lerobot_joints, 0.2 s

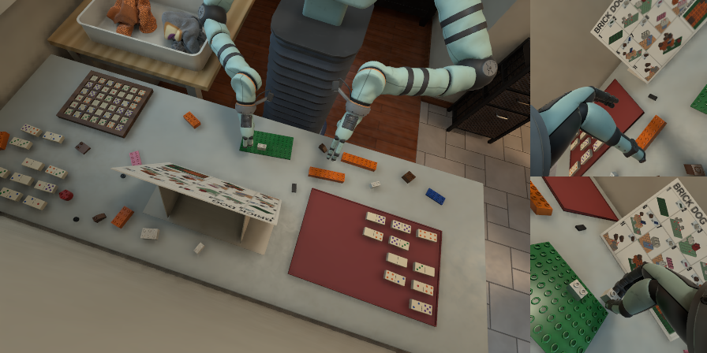R joints 26 25 -44 93 33 -71 55, 467 -90 807, 0 0 -100, 95 31 0, 10, tips 13 27 104, 17 50 105, 4 49 106. L joints 38 53 -55 121 51 -92 98, 435 180 919, 0 0 -100, -100 0 0, 81, tips 13 10 103, 18 -89 104, 3 -90 105. Torso joints 329. Base. Camera 900 81 1597, -38 -8 -92, -35 93 6
{"right_j1.pos": 26.3, "right_j2.pos": 24.8, "right_j3.pos": -43.9, "right_j4.pos": 92.7, "right_j5.pos": 33.3, "right_j6.pos": -70.7, "right_j7.pos": 54.6, "right_grip.pos": 13, "right_thumb_x.pos": 13.1, "right_thumb_y.pos": 26.8, "right_thumb_z.pos": 104.3, "right_index_x.pos": 17.0, "right_index_y.pos": 50.1, "right_index_z.pos": 104.9, "right_middle_x.pos": 3.5, "right_middle_y.pos": 49.4, "right_middle_z.pos": 105.5, "left_j1.pos": 38.0, "left_j2.pos": 53.0, "left_j3.pos": -54.7, "left_j4.pos": 120.8, "left_j5.pos": 51.4, "left_j6.pos": -92.5, "left_j7.pos": 98.3, "left_grip.pos": 100, "left_thumb_x.pos": 12.7, "left_thumb_y.pos": 10.3, "left_thumb_z.pos": 103.3, "left_index_x.pos": 17.8, "left_index_y.pos": -89.0, "left_index_z.pos": 104.3, "left_middle_x.pos": 3.4, "left_middle_y.pos": -89.5, "left_middle_z.pos": 105.2, "t1.pos": 328.8, "forward.pos": 0.0, "left.pos": 0.0, "turn_left.pos": 0.0}

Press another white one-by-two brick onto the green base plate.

{"right_j1.pos": 21.6, "right_j2.pos": 22.0, "right_j3.pos": -44.5, "right_j4.pos": 98.6, "right_j5.pos": 28.9, "right_j6.pos": -76.8, "right_j7.pos": 60.3, "right_grip.pos": 0, "right_thumb_x.pos": 14.0, "right_thumb_y.pos": 43.3, "right_thumb_z.pos": 98.6, "right_index_x.pos": 16.8, "right_index_y.pos": 40.3, "right_index_z.pos": 101.1, "right_middle_x.pos": 4.2, "right_middle_y.pos": 42.6, "right_middle_z.pos": 102.6, "left_j1.pos": 38.0, "left_j2.pos": 53.0, "left_j3.pos": -54.7, "left_j4.pos": 120.8, "left_j5.pos": 51.4, "left_j6.pos": -92.5, "left_j7.pos": 98.3, "left_grip.pos": 100, "left_thumb_x.pos": 12.7, "left_thumb_y.pos": 10.3, "left_thumb_z.pos": 103.3, "left_index_x.pos": 17.8, "left_index_y.pos": -89.0, "left_index_z.pos": 104.3, "left_middle_x.pos": 3.4, "left_middle_y.pos": -89.5, "left_middle_z.pos": 105.2, "t1.pos": 328.9, "forward.pos": 0.0, "left.pos": -0.1, "turn_left.pos": 0.0}
